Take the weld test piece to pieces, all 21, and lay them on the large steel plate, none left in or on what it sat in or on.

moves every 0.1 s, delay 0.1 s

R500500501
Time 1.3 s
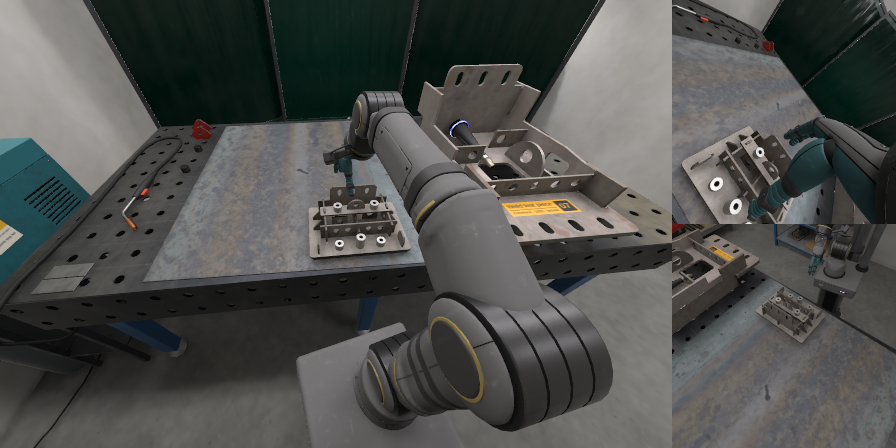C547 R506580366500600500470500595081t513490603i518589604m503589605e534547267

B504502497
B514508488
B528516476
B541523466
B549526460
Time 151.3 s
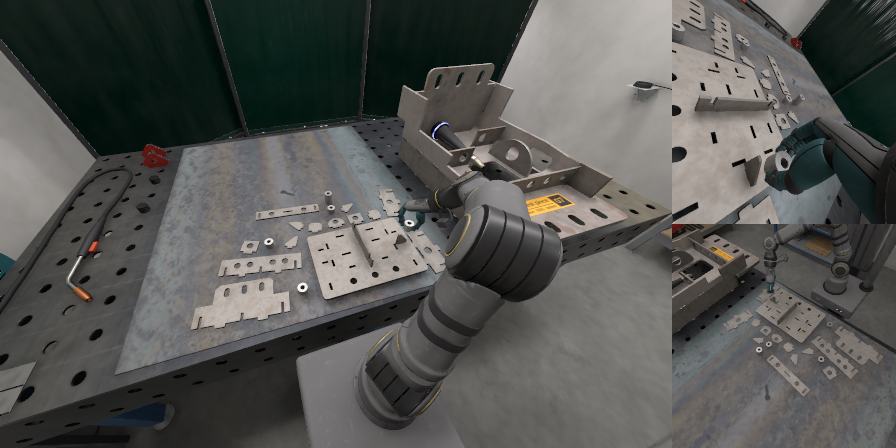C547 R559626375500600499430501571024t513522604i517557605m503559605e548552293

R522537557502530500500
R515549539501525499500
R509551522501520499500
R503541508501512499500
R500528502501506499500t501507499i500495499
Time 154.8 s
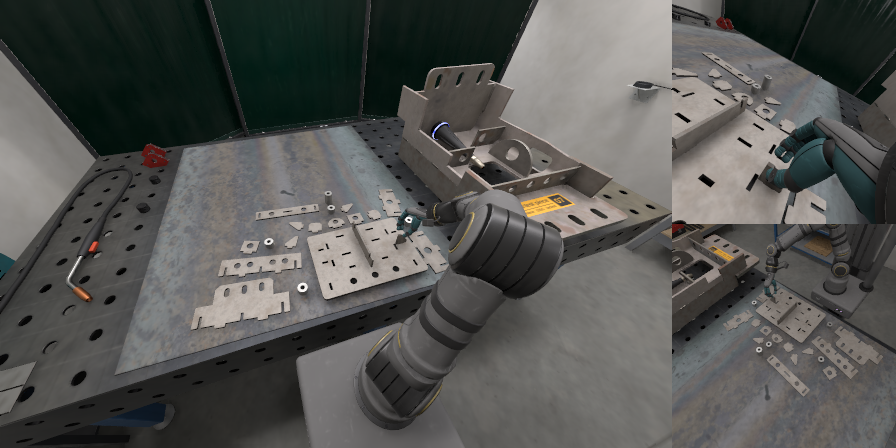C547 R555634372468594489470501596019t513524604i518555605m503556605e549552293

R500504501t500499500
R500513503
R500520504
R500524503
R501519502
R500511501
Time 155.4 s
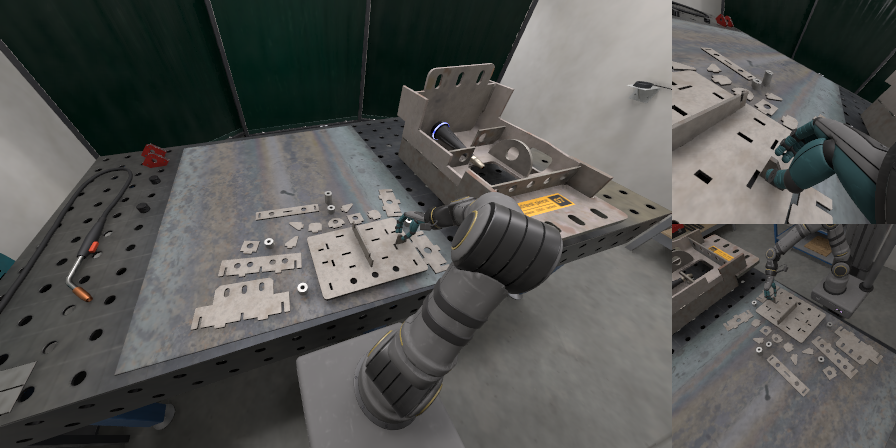C547 R555639373468594489470501596020t513523604i518556605m503556605e551554296

hold
hold
Rt500505500i500495500m500495500
hold
Ri500495500m500495500
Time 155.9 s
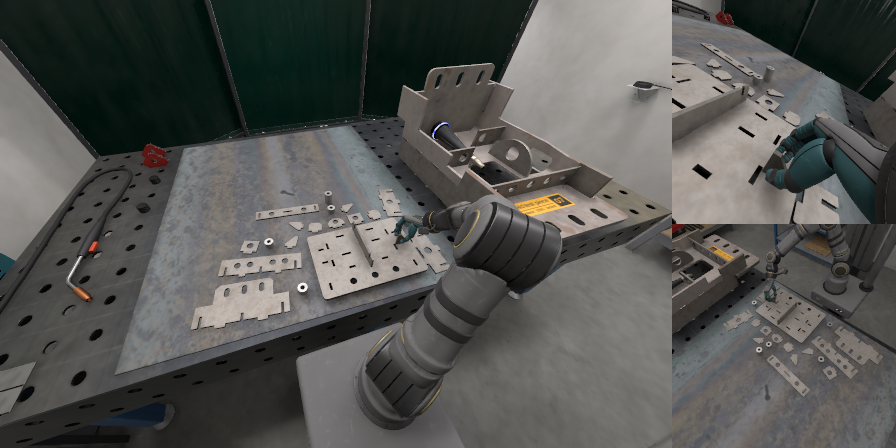C547 R555642374468594489470501596019t513524604i518555605m503555605e552555297

Rt500504500i500494500m500495500
Rt500504500i500494500m500495500
Rt500504500i500494500m500495500
Rt500504500i500494500m500495500
Rt500499500i500499499m500495500
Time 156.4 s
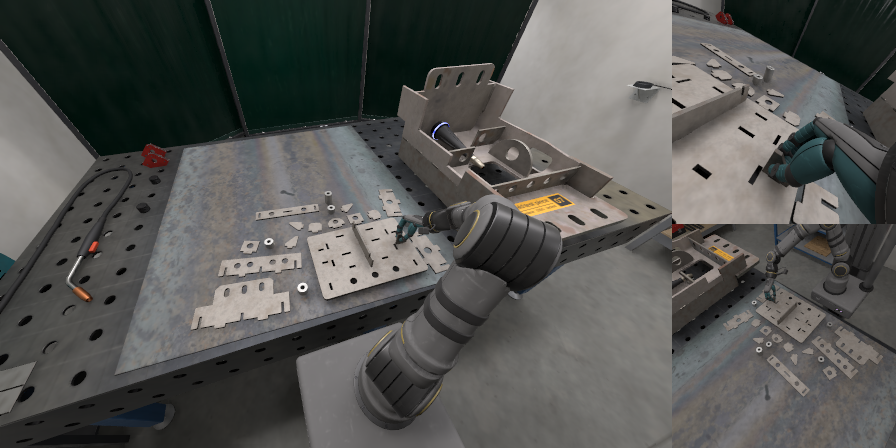C547 R555642374468594489470501596004t513530605i518546606m503546605e552554297

R500498500t500506498i500496498m500499499
R500495500t501512496i499494497m501499498
R500489500t501516494i499491497m501498498
R500483500m500496498
R499483500
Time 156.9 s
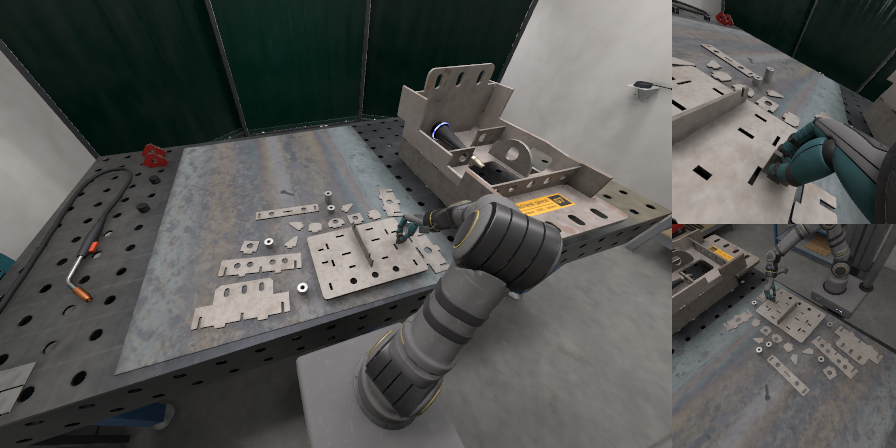C547 R555641373468594489470501596002t513531604i518545605m504546605e552554296

R499489500t502513496i499490496
hold
R500499501
hold
hold
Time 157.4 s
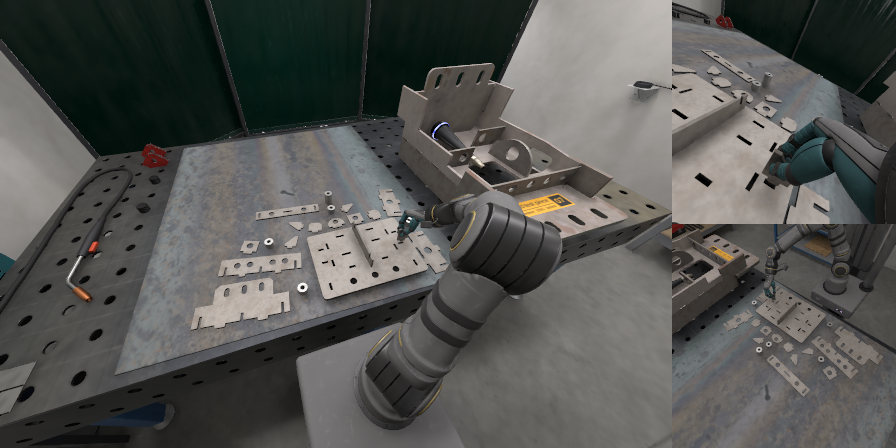C547 R555636373468594489470501596002t512531604i517545606m503546605e550553295

hold
R495498511499505500500
R489497523497512499500
R483497537493523499500
R480498544490531499500
R478499547489536500500
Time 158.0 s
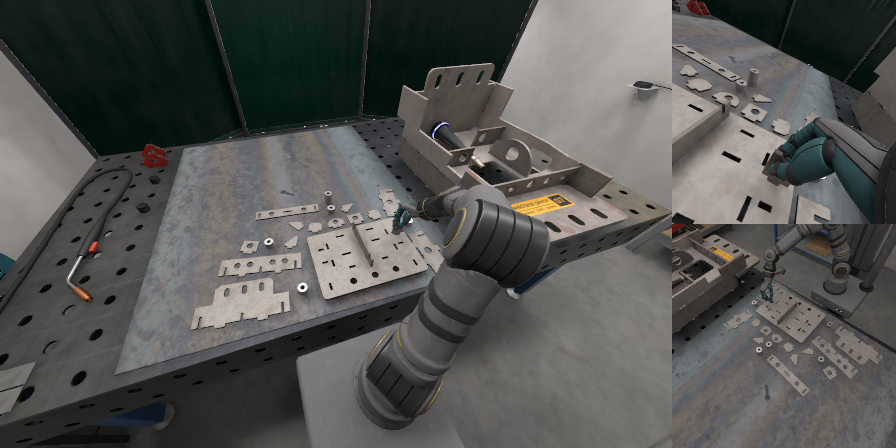C547 R551636382467594490488507599002t512531604i517545606m503546605e548553297

R477500548490538501500
R477500547490538502500
R478500546490538503500
R479499545490538504500
R480499545491538505500
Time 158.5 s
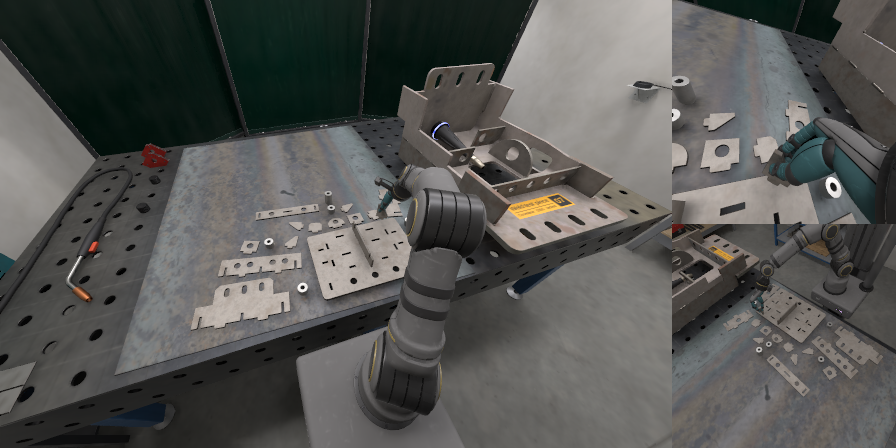C547 R541636403459591494542524587002t512531604i517545606m503546605e539557308

R480501545492538506500
R480504545492538507500
R480512543493538508500
R482520538495535508500
R488527525497527506500
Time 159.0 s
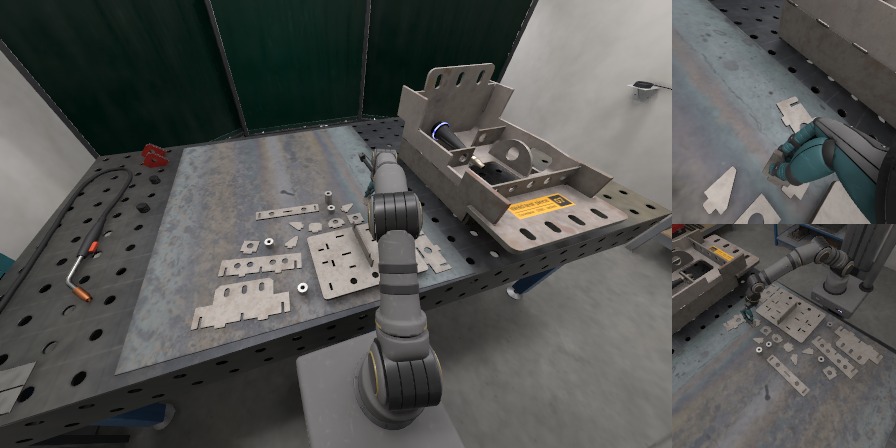C547 R531638423450586509579541546002t512531604i517545606m503546605e528571325

R495528513499518504500
R506524506500509502500
R512519505500504501500t502510496i500493497m501496498
R510513503500501501500t501503499i500498499m500499499
R502510501t499499500i499500500m500501500
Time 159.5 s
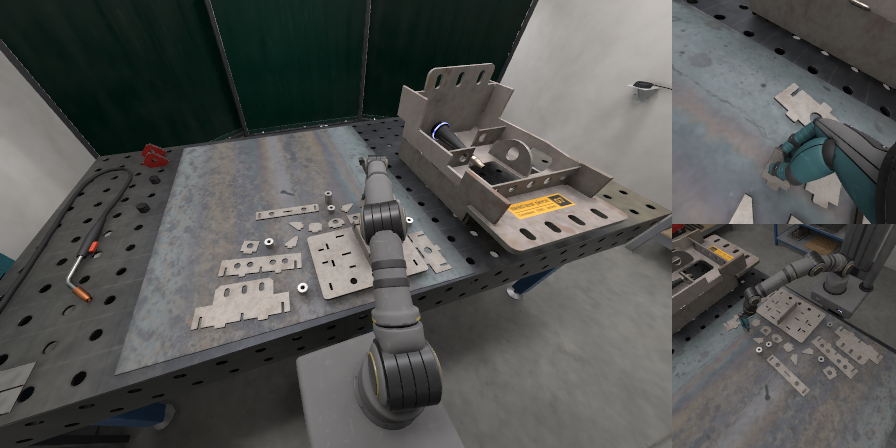C547 R532648429449584519585546528002t513531604i518546606m503545605e526584333

Rt498499500i499500499m499503500
Rt498499500i500500499m500503501
Rt498499499i500501499m500504500
Rt499496499i500506499m500506500
Rt499494500i500508500m500506500
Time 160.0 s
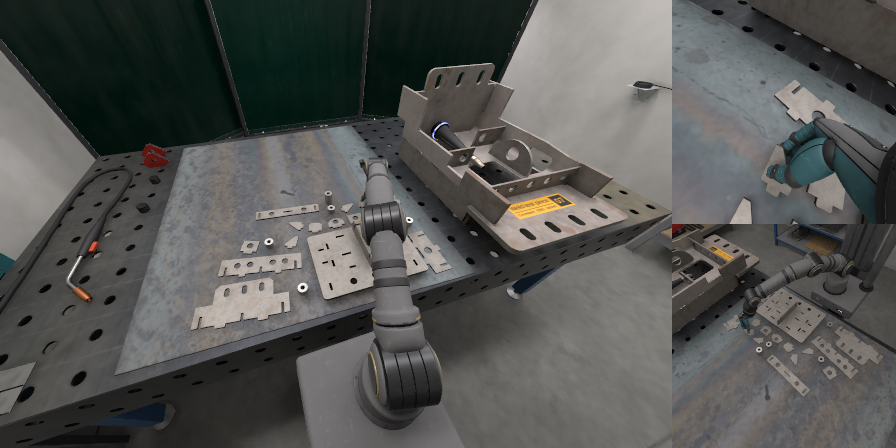C547 R531650429448583519584546527009t513528605i517549606m503549605e526585334

Ri501507500
Rt500499500i501502500
Ri500499500
R502500500500500499500i500498500m501500500
R510500503501500497500
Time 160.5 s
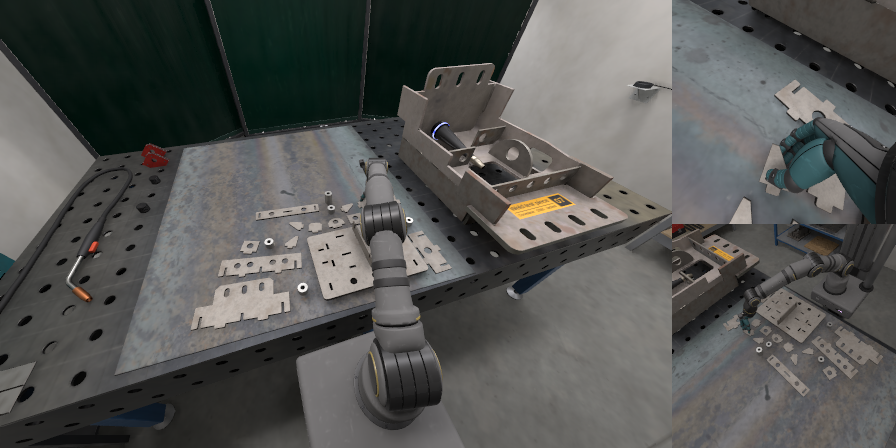C547 R531650429448584519584546528019t512524604i518556605m503554605e526585334

R518499506502500493500
R523493508503500491500
R521485506504500489500t500499500i500501500m500501500
R512469496504500490500
R502457483504500492500
